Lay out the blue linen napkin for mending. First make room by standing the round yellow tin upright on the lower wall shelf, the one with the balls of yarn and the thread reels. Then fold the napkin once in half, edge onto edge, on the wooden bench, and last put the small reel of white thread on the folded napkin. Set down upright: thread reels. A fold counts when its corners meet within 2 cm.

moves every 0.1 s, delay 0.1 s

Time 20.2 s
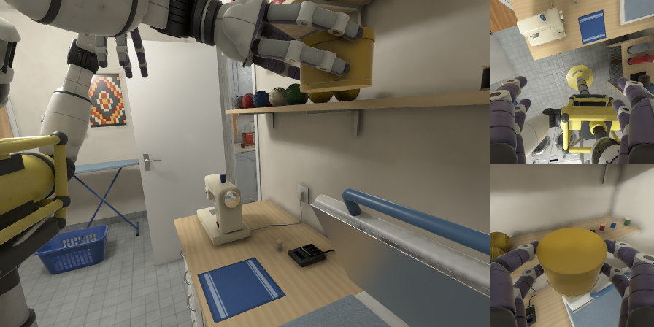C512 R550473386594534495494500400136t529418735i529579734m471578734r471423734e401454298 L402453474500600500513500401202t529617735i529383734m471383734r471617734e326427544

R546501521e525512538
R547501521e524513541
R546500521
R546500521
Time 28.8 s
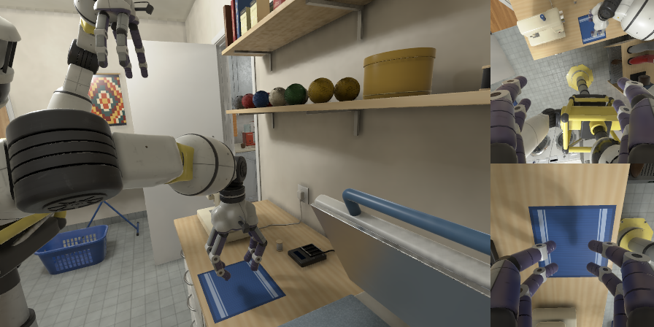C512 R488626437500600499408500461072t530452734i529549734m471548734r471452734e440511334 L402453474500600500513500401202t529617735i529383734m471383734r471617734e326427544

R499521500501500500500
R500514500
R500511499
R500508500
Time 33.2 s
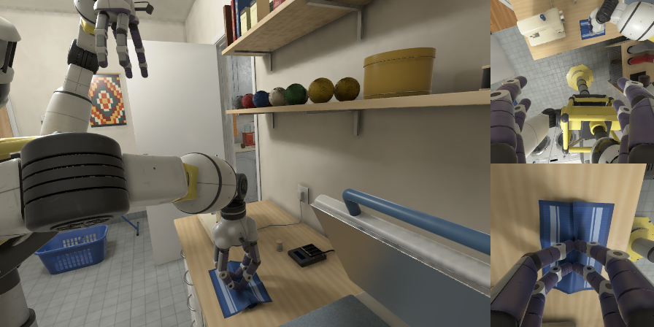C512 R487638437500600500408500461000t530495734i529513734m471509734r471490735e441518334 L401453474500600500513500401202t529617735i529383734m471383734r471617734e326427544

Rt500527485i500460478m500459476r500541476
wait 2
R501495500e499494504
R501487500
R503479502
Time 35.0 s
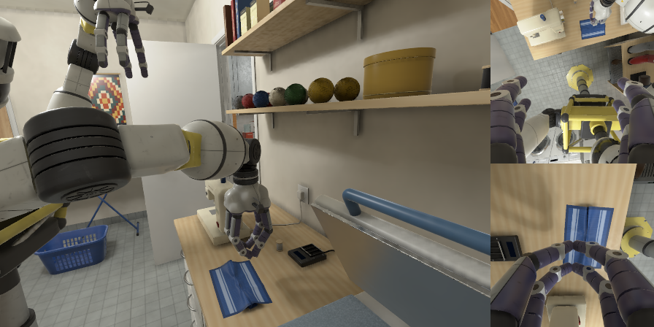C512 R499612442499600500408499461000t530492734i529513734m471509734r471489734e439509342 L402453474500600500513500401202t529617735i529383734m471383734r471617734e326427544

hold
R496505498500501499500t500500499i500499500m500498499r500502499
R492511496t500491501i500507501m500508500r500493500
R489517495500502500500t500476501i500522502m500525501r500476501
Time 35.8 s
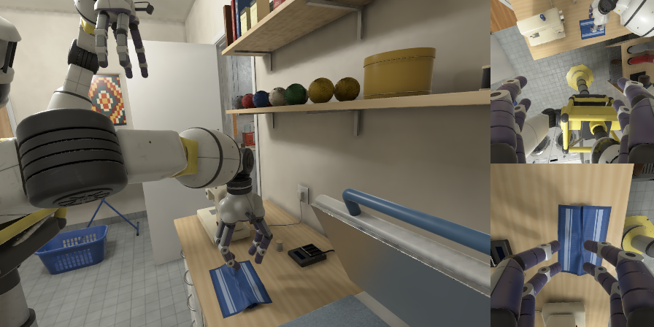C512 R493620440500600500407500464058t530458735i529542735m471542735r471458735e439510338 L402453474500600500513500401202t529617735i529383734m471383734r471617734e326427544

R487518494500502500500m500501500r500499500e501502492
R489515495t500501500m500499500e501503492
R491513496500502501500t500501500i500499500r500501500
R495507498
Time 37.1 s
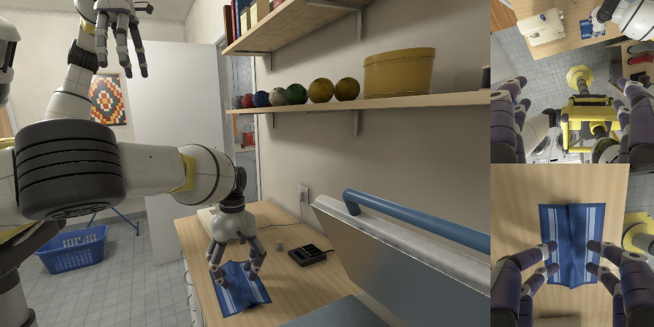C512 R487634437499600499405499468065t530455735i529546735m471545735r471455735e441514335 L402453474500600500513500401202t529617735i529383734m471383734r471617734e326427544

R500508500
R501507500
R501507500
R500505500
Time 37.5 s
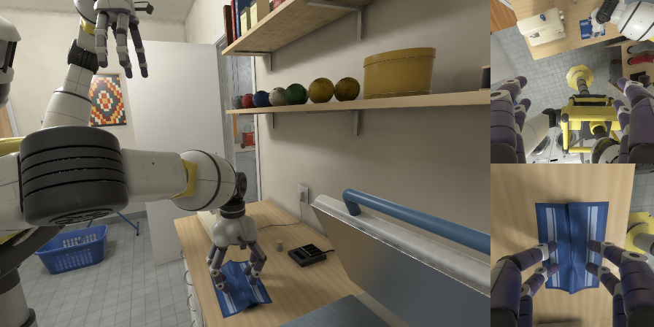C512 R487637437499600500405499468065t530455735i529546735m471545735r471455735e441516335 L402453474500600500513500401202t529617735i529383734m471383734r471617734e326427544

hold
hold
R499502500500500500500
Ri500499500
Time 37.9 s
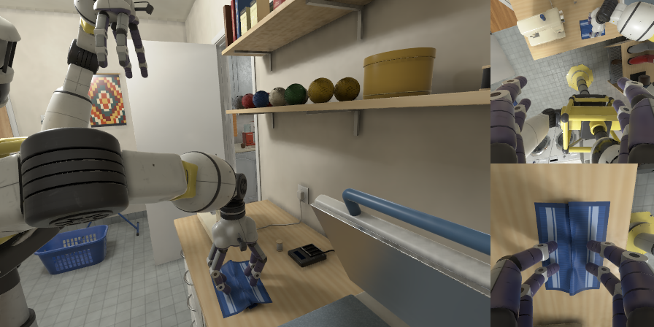C512 R487638437500600500405500468065t530455735i529545735m471545735r471455734e441516335 L402453474500600500513500401202t529617735i529383734m471383734r471617734e326427544

Rt500494500i500506500m500506500r500493500
Rt500482500i500521500m500521500r500479500
Rt500472500i500537499m500537499r500463499
Rt500469500i500547497m500547497r500453497
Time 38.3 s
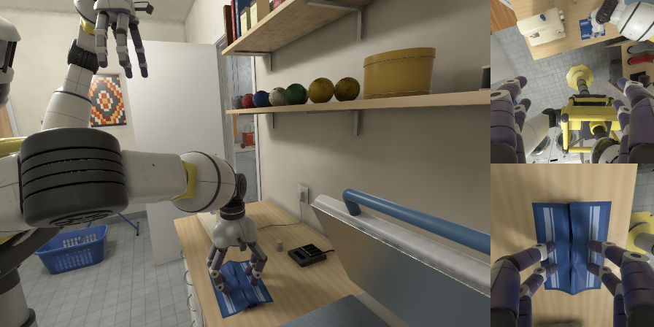C512 R487638437500600500405500468079t530447735i529551735m471552735r471448734e441516335 L402453474500600500513500401202t529617735i529383734m471383734r471617734e326427544

Ri500540496m500539496r500460496
Ri500515499m500518498r500474496
Ri500493501m500494501r500502500
Rt500499500i500486503m500486503r500515503
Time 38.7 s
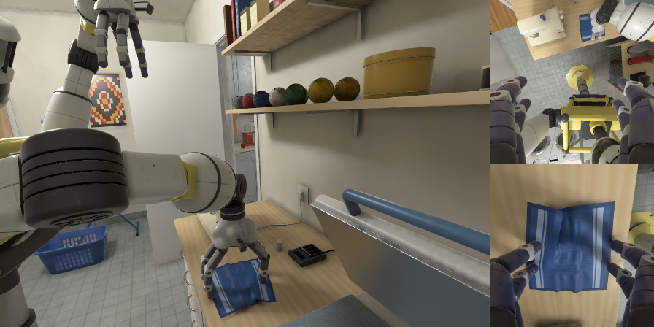C512 R487639437500600500405500469157t530417735i529599732m471600732r471398731e441516335 L402453474500600500513500401202t529617735i529383734m471383734r471617734e326427544

Rt500509500i500491502m500489503r500514504
Rt500519500i500483503m500482503r500521504
Rt500528498i500468501m500467501r500533502
Rt500530497i500457498m500456498r500544499
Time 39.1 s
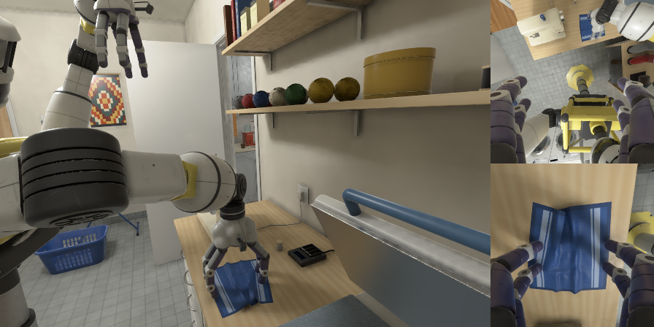C512 R487638437500600500405500468124t530431735i529580736m471580736r471418735e441516335 L401453474500600500513500401202t529617735i529383734m471383734r471617734e326427544

Rt500521497i500468497r500533497
Rt500525496i500472493m500472493r500530493
Rt500520498i500485496m500485496r500516496
Rt500512501i500497500m500497500r500504500
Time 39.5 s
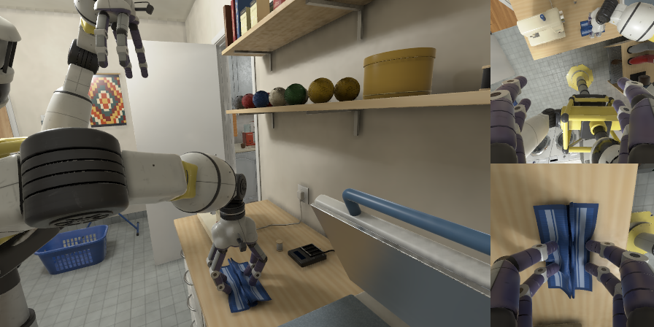C512 R487639437500600500405500469045t530465730i529536731m471536731r471463731e441516335 L402453474500600500513500401202t529617735i529383734m471383734r471617734e326427544

Rt500504503r500496503
Ri500504502m500504502
Rt500501501i500502501m500502501
Rt500501501i500502502m500502502r500498501
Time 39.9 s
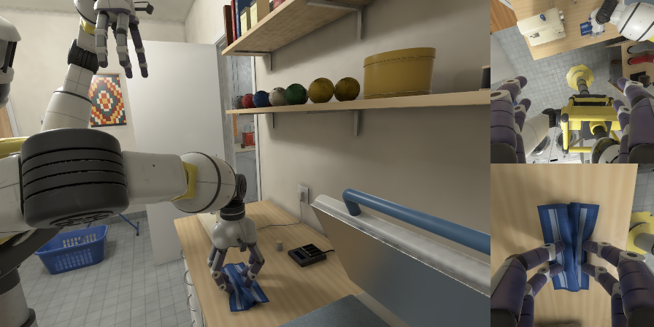C512 R487638437500600500405500468038t530473733i529537732m471536732r471463733e441516335 L402453474500600500513500401202t529617735i529383734m471383734r471617734e326427544

Ri500502502m500502502r500498501
Ri500502501m500502501
Rm500501501
hold
Rr500498501
hold
Rm500502500
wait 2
R500494500
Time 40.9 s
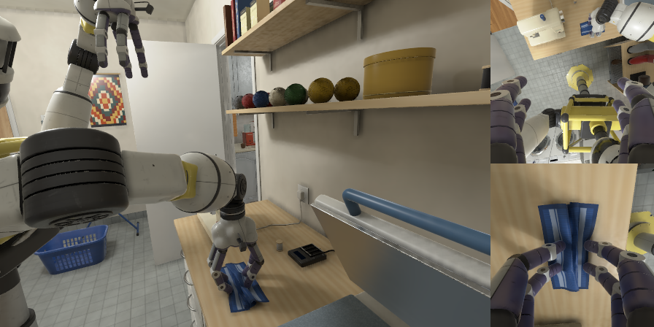C512 R487638437500600500405500468040t530473734i529539734m471539734r471461734e441516335 L402453474500600500513500401202t529617735i529383734m471383734r471617734e326427544

R501485500t500498501
R503475501t500494501i500500501m500499501r500501500
R505471502t500490501i500499501r500502500
R507475503t500491500m500498500
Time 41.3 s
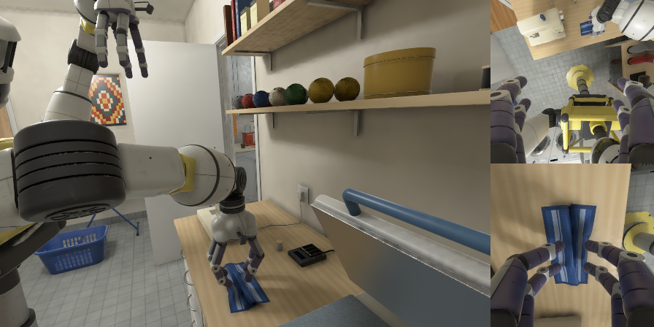C512 R487631437500600500405500468045t530469735i529540734m471539735r471460734e441514334 L402453474500600500513500401202t529617735i529383734m471383734r471617734e326427544

R507484503m500499500
R504493502i500499500r500501500
hold
hold
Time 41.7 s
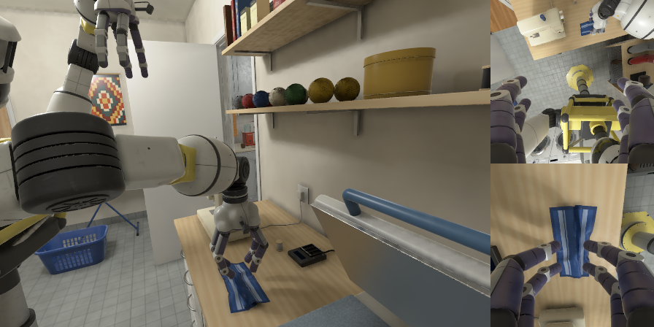C512 R489625438500600500405500468050t530462734i529538735m471538735r471462734e440511335 L402453474500600500513500401202t529617735i529383734m471383734r471617734e326427544

R500500500
Rt500505500i500495500m500495500r500505500
R503501501501500498500
R507503502501499497500t500505500i500495500m500495500r500505500
R509504503501498497500t500505500i500495500m500495500r500505500
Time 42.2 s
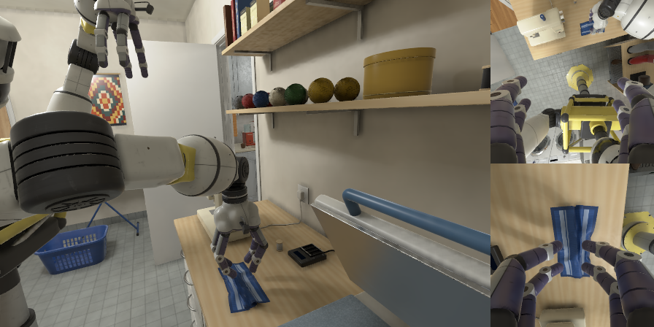C512 R490625438501600500405501468042t530467734i529534735m471534735r471466734e440511335 L402453474500600500513500401202t529617735i529383734m471383734r471617734e326427544

R509505504501498496500t500505500i500495500m500495500r500504500
R509505504502499496500t500505500i500495500m500495500r500504500
R509504503502499496500t500505500i500495500m500495500r500504500e499497499
R510504502502499495500t500505500i500495500m500495500r500504500
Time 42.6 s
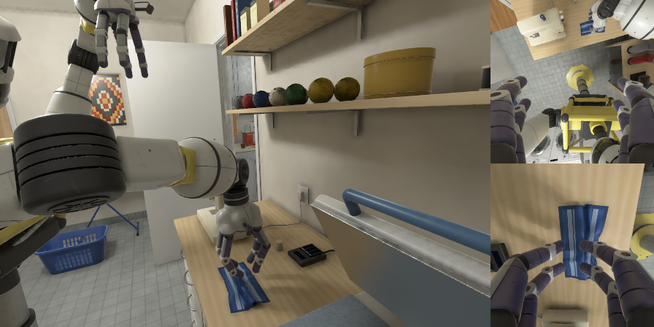C512 R494627440506600502406506466030t530473734i529528735m471528735r471471734e440512336 L402453474500600500513500401202t529617735i529383734m471383734r471617734e326427544

R509504503501498495500t500505500i500495500m500495500r500504500
R509504503502498495500t500505500i500495500m500495500r500504500
R509504503502499496500t500505500i500495500m500495500r500504500
R509504502502499496500t500505500i500495500m500495500r500504500
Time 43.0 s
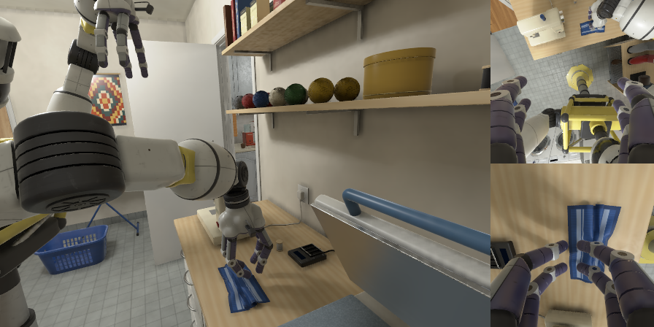C512 R499629441513599505408514464015t530480734i529521735m471521735r471477734e440511335 L402453474500600500513500401202t529617735i529383734m471383734r471617734e326427544

R508504503501499496500t500505500i500495500m500495500r500504500
Rt500505500i500494500m500495500r500504500
Rt500505500i500494500m500495500r500504500
Rt500505500i500494500m500495500r500505500
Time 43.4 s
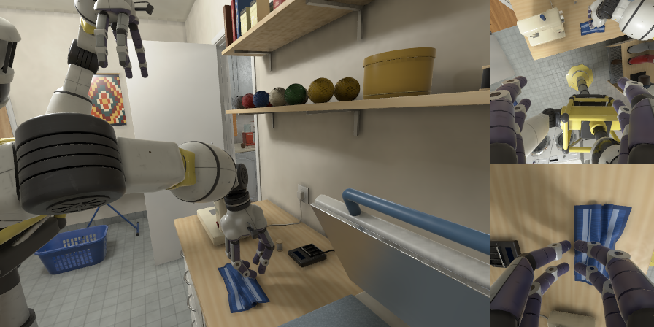C512 R501630442516599506408517463004t530486734i529515735m471516735r471481734e440512336 L402453474500600500513500401202t529617735i529383734m471383734r471617734e326427544

Rt500504500i500494500m500495500r500505500
R500501500m500495500r500505500
R500506500r500505500
R500511500r500505500
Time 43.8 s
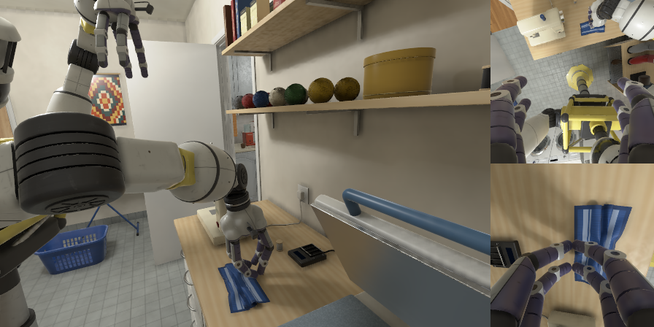C512 R501630442516599506409517463000t530489735i529512736m471511735r471486735e440511336 L402453474500600500513500401202t529617735i529383734m471383734r471617734e326427544

R500514500t500503499i500495498m500497499r500502499
R500514500t500505498i500493497m500494497r500504498
R500513500r500503498
R501510500
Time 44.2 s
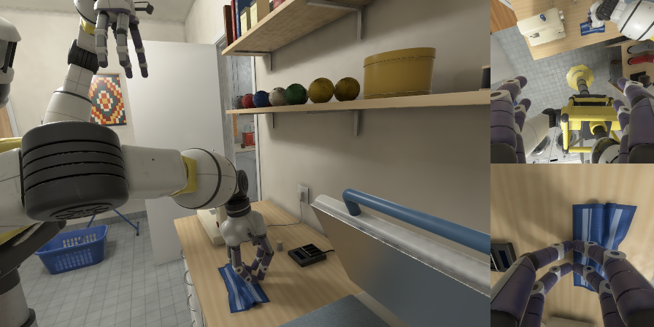C512 R501637442516599506408517463000t530489735i529511735m471510735r471488735e441515336 L402453474500600500513500401202t529617735i529383734m471383734r471617734e326427544

R503506501m500495498
R506502502i500493497
R512502505t500514494i500479491m500481492r500518492
R518502507t500524488i500464481m500467482r500533483
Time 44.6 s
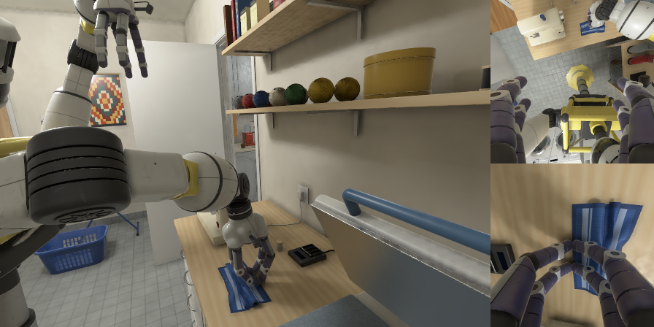C512 R503638443516599506408517463000t530490735i529511735m471509734r471487734e441516337 L401453474500600500513500401202t529617735i529383734m471383734r471617734e326427544

R521501508t500530484i500456475m500459476r500541477
R522501509i500457475m500460476r500540477
R523501509501500499500
R522501509
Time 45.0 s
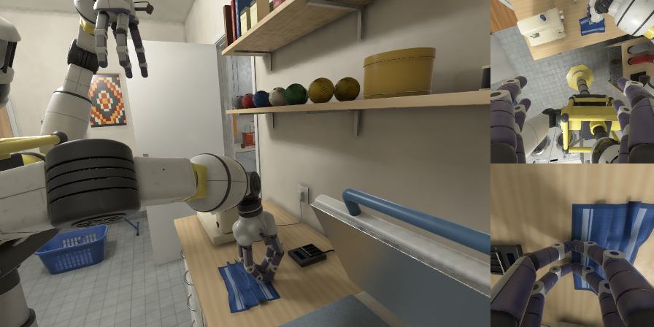C512 R511638446515599506408516463000t530491734i529509735m471508734r471489734e441521343 L402453474500600500513500401202t529617735i529383734m471383734r471617734e326427544

R523501508
R522501509
R522501509
R522501509
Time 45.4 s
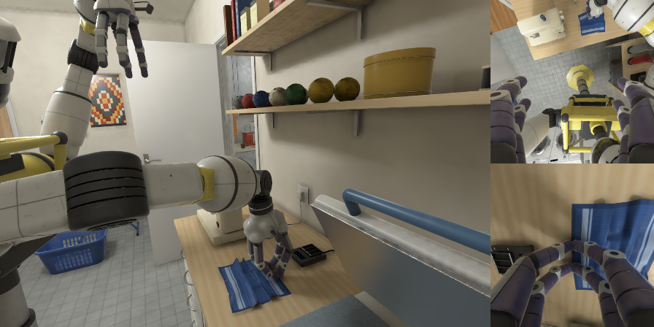C512 R520638450514599506408516463000t530491734i529509735m471508734r471489734e441526351 L402453474500600500513500401202t529617735i529383734m471383734r471617734e326427544

R523501509
R522501509
R520501508
R517501507
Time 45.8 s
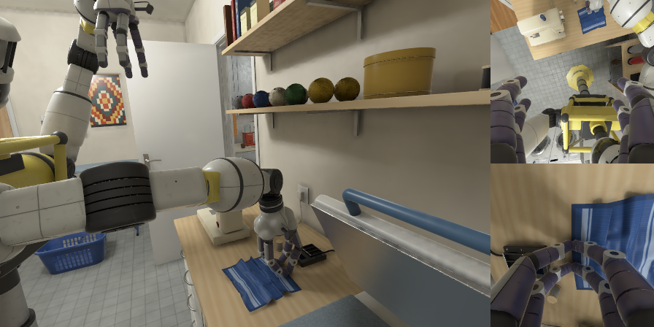C512 R529638454514599507408516463000t530491734i529509735m471508734r471489734e440533361 L402453474500600500513500401202t529617735i529383734m471383734r471617734e326427544

R511501504
hold
hold
hold
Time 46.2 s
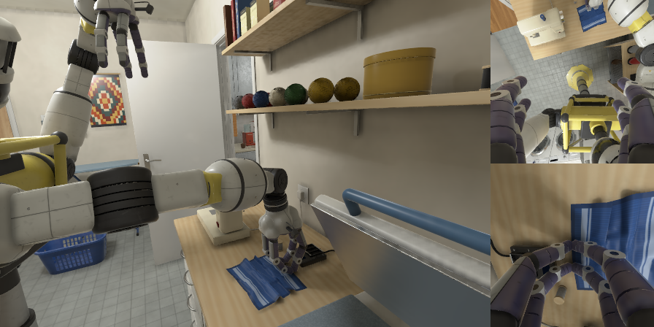C512 R533638455515599506408516463000t530491734i529509735m471508734r471489734e439536367 L402453474500600500513500401202t529617735i529383734m471383734r471617734e326427544

hold
hold
hold
hold
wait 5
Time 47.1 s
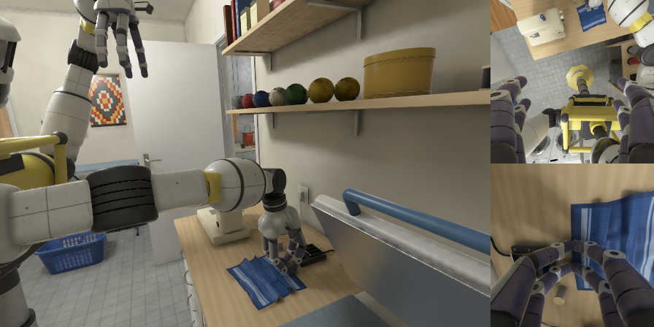C512 R533638455516598506409517463000t530491734i529509735m471508734r471489734e439535366 L402453474500600500513500401202t529617735i529383734m471383734r471617734e326427544

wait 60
L501509499500500498500t500495500i500505500m500505500r500495500
L503520498501500496500t500488500i500512500m500512500r500488500
L505535498501499494500t500489500i500512500m500512500r500488500e500508524
L508545496501499492500t500491500i500511500m500511500r500489500e502512531
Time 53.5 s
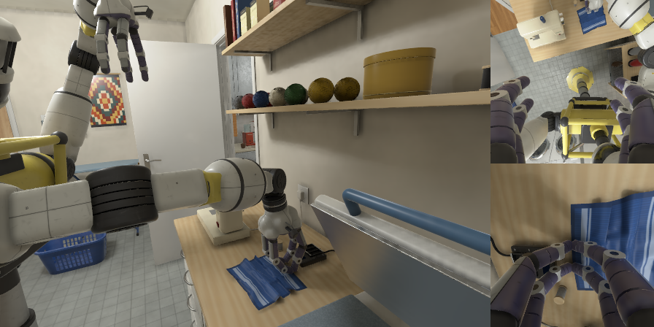C512 R533638455516598506409517463000t530491734i529509735m471508734r471489734e439535366 L403461474505600502514501401186t529606735i529395735m471395735r471605735e325428549

L509552496501499490500t500494500i500511500m500511500r500489500e507517536
L508554495500500490500t500495500i500511500m500511500r500489500e512521537
L508555495500500489500t500494500i500511500m500511500r500489500e516523536
L508555496500500490500t500493500i500511500m500511500r500489500e520524533
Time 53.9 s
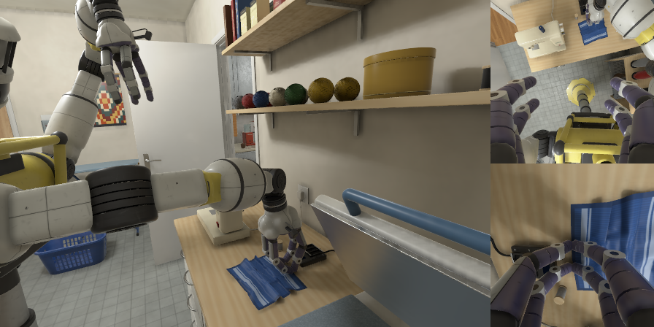C512 R533638455516598506409517463000t530491734i529509735m471508734r471489734e439535366 L407481472517598505515502401167t529599735i529407735m471407735r471593735e328433559

L508555495500500490500t500492500i500504500m500504500r500496500e524525530
L508555494499500490500t500492500i500504500m500504500r500496500e522524525
L509556494500500490500t500492500
L508557495500500490500t500496501i500512501m500512501r500488501
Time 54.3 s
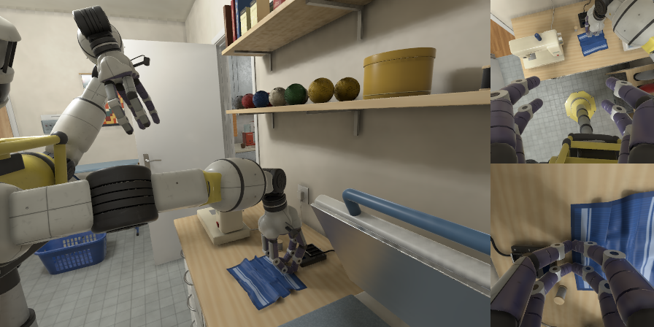C512 R533638455516598506409517463000t530491734i529509735m471508734r471489734e439535366 L412507470534594508517502401147t529587735i529415735m471415735r471585735e337443570

L508557495500500490500t500499500i500501500m500501500r500498500e503506507
L508557495500500490500t500496500i500507500m500507500r500493500e503503503
R500501500 L508555495500500490500t500498499i500496499m500496499r500504499e506501498
L508555494500500490500e509500494
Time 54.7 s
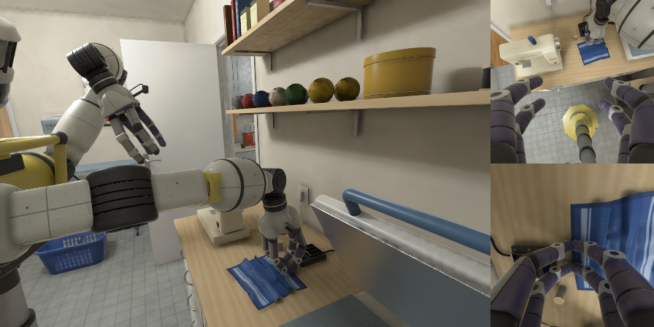C512 R533638455516598506409517463000t530491734i529509735m471508734r471489734e439535366 L415527468545588511519502402137t529583735i529421735m471421735r471579735e338444571

L510557494500500490500e513498487
L512556493500500489500e517497480
L514556492501500489500i500499500m500499500r500501500e523497472
L516554490501501489500e528497464
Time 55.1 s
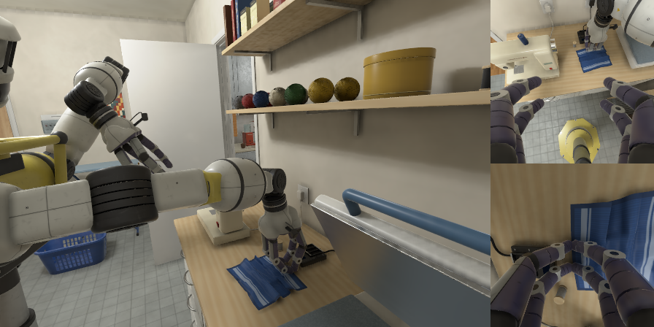C512 R533638455516598506409517463000t530491734i529509735m471508734r471489734e439535366 L422553466560579514521501402141t529584734i529417734m471417734r471583734e347442560

L519552489501501489500e534499457
L522550487501500489500e540504451
L525551486501498492500e545511447
L528547484501497495500e546517448
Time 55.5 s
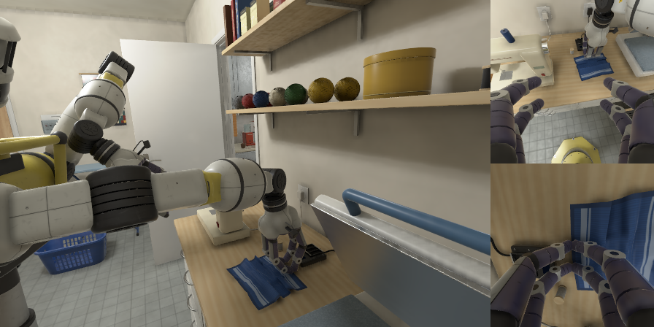C512 R533638455516599506409517463000t530491734i529509735m471508734r471489734e439536366 L430572462569570517523501403142t529584734i529417734m471417734r471583734e359442545

L531545483500496497500e546522450
L534542481500496497500e543526453
L537540480500495498500e539529456
L539538479500495498500e536531458
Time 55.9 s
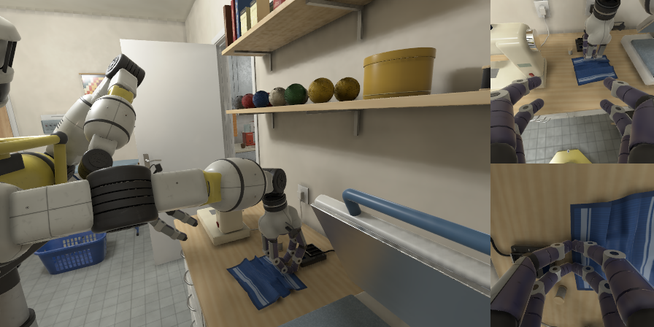C512 R533638455516599506409517463000t530491734i529509735m471508734r471489734e439536366 L445592454570567524531501405142t529584734i529417734m471417734r471583734e382454518

L540534479500495498500e532531462
L542533478500496497500e529533463
L543532477500496497500e526534465
L544532477500496497500e524536466
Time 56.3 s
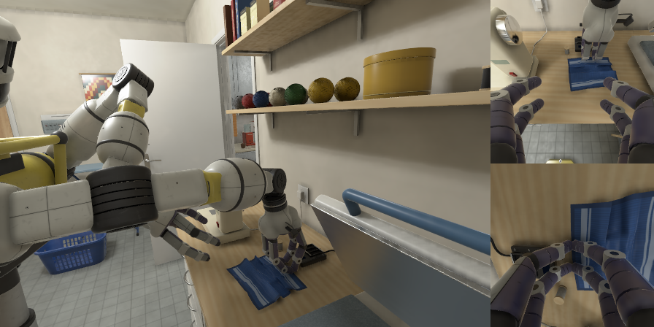C512 R533638455516599506409517463000t530491734i529509735m471508734r471489734e439535366 L460604447570565530538502408142t529584734i529417734m471417734r471583734e392463506

L544531477499496497500e522536468
L543530477499496497500
L543530477499496497500
L540529479499497497500
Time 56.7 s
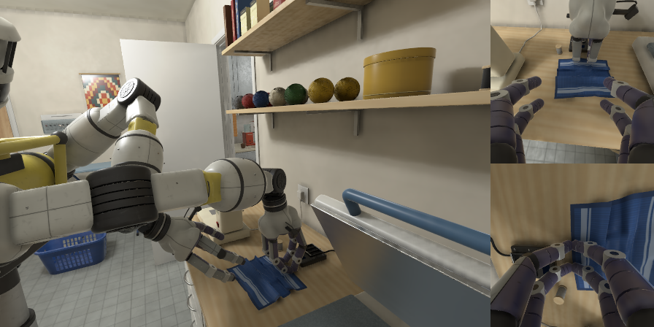C512 R533638455516599506409517463000t530491734i529509735m471508734r471489734e439536366 L480619437567563538548502412142t529584734i529417734m471417734r471583734e404484488

L532524484499499497500e516537487
L524519490499500497500e517536501
L516514496e514528510
L511512500499501498500e511523512
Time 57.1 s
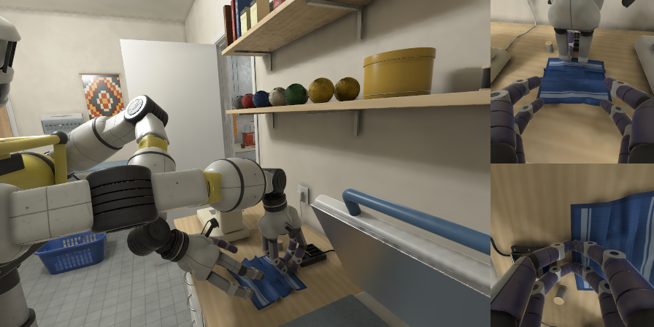C512 R533638455516598506409517463000t530491734i529509735m471508734r471489734e439535366 L491627433567562541551502414142t529584734i529417734m471417734r471583734e411499485

L509511502e509519512
L508511502e508518511
L508511502e507517510
L507510502e507518510
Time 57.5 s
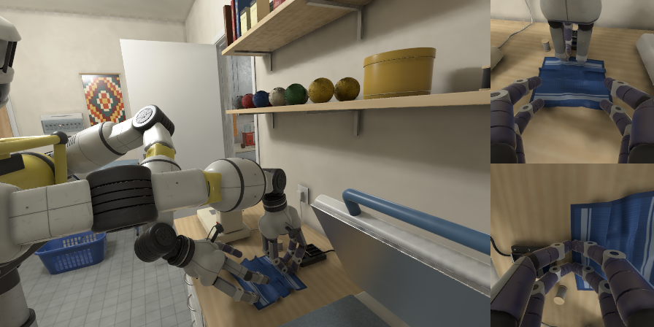C512 R533638455516598506409517463000t530491734i529509735m471508734r471489734e439535366 L494631433567562540551501414142t529584734i529417734m471417734r471583734e413505488

L505506502
hold
hold
L500502500
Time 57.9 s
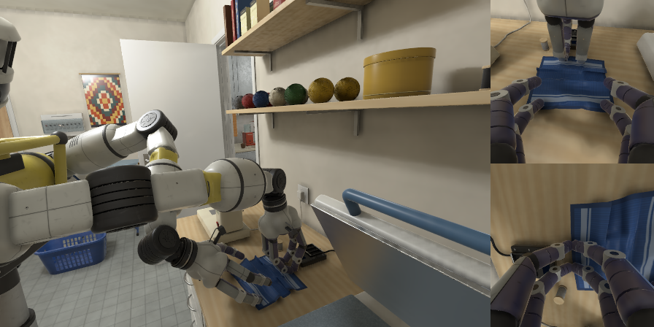C512 R533638455516598506409517463000t530491734i529509735m471508734r471489734e439535366 L495633434568562540550500414142t529584734i529417734m471417734r471584734e415509491

hold
Lm500499500
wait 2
L495502500500501500500e501502505
L491502500500503500500e503505511
L488502501500503500500r500500501e503505513
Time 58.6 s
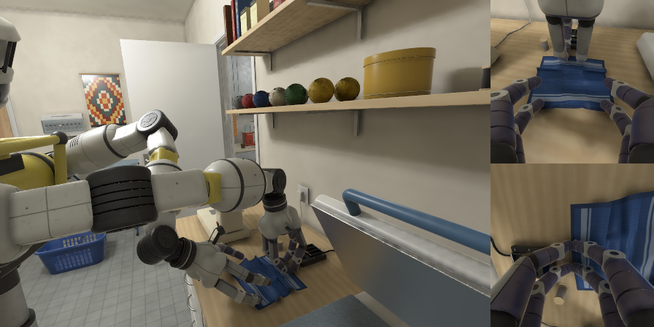C512 R533638455516598506409517463000t530491734i529509735m471508734r471489734e439535366 L494633434569561538549500413142t529584734i529417734m471417734r471584734e415510493

L487502501500503500500e503506513
L487502500
L487502500500502501500m500498501
L488502501500502501500
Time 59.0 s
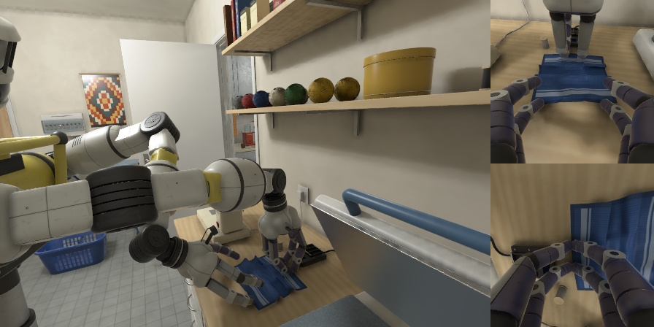C512 R533638455516598506409517463000t530491734i529509735m471508734r471489734e439535366 L489633434571561536546500411142t529584734i529417734m471416734r471584735e416511497

L487502501500503501500
L487502501m500499500r500499500
L489502500500502500500
L493502500r500499499
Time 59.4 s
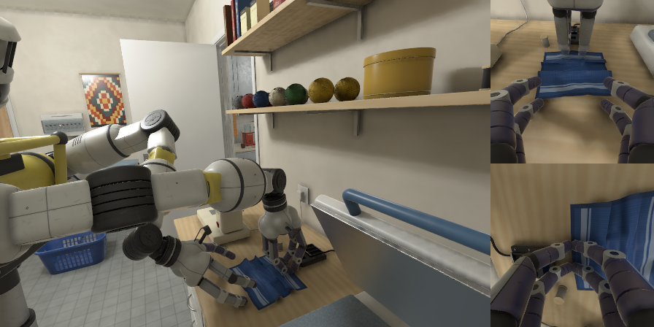C512 R533638455516598506409517463000t530491734i529509735m471508734r471489734e439536366 L484633434572561533541500409142t529584734i529417734m471415735r471584735e416509499

Lm500500499
hold
hold
hold
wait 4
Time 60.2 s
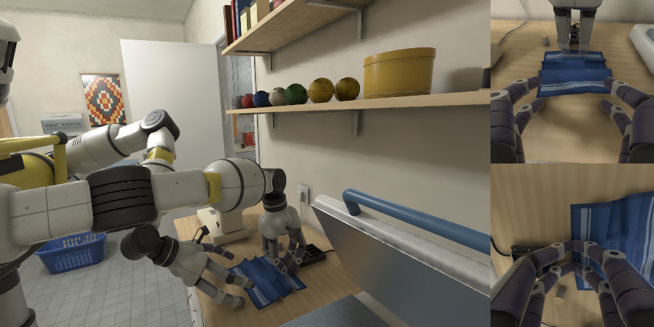C512 R533638455516598506409517463000t530491734i529509735m471508734r471489734e439536366 L483633434572561533541500409142t529584734i529417734m471416734r471584735e416509499

hold
Lr500501501
hold
Lm500500501
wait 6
Lm500501499r500501499
hold
hold
hold
hold
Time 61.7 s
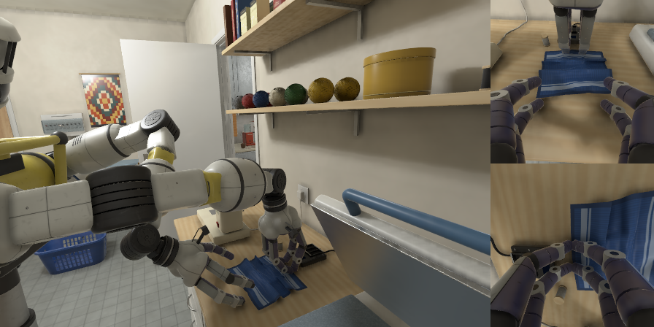C512 R533638455516598506409517463000t530491734i529509735m471508734r471489734e439536366 L483633434572561533541500409142t529584734i529417734m471416735r471584735e416509499

hold
hold
hold
Lm500501501
Lr500501501
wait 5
Lr500501500
hold
hold
Lr500501499
hold
hold
hold
hold
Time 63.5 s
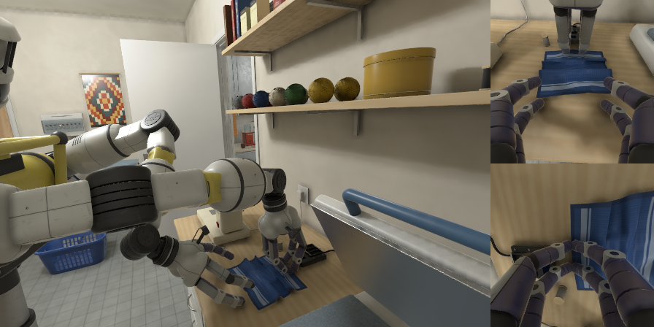C512 R533638455516598506409517463000t530491734i529509735m471508734r471489734e439536366 L483633434572561533542500409142t529584734i529417734m471416735r471584734e416509499

hold
hold
Lr500500501
hold
hold
Lm500501499
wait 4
Lm500500501
Lr500500499
hold
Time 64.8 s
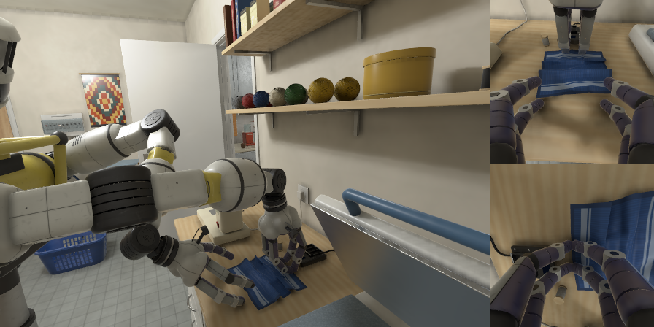C512 R533638455516598506409517463000t530491734i529509735m471508734r471489734e439536366 L483633434572561532541500409142t529584734i529417734m471417734r471584735e416509499

hold
hold
Lm500499500
hold
hold
Lr500500501
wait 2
